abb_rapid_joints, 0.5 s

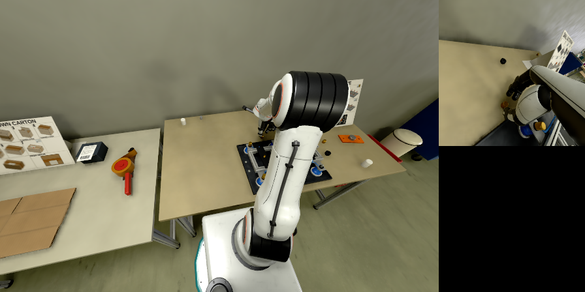R joints 20 20 113 -62 28 74, 612 -257 57, 0 0 -100, 59 -81 0, 32, tips 21 40 177, 33 93 178, 9 93 178, -14 57 94, -30 55 85. Torso joints 514. Base. Camera 16 141 725, 62 -12 -78, -19 -98 0
MoveAbsJ [19.6,20.3,113.3,-62.1,28.3,73.6], vmax, fine, tool0;
g_MoveTo 31.7;
Set_thumb [21.0,39.9,176.5];
Set_index [33.4,92.9,177.8];
Set_middle [8.7,92.8,177.8];
Set_ring [-14.4,57.4,93.8];
Set_little [-30.4,55.3,84.7];
Set_torso [514.3];
Set_base [0.0,0.0,0.0];

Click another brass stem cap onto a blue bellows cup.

MoveAbsJ [19.5,23.4,114.2,-69.8,25.8,83.4], vmax, fine, tool0;
g_MoveTo 18.1;
Set_thumb [21.1,47.2,176.6];
Set_index [33.4,86.3,177.8];
Set_middle [8.7,84.3,177.9];
Set_ring [-14.4,57.5,94.0];
Set_little [-30.3,55.8,84.1];
Set_base [0.0,-0.1,0.0];
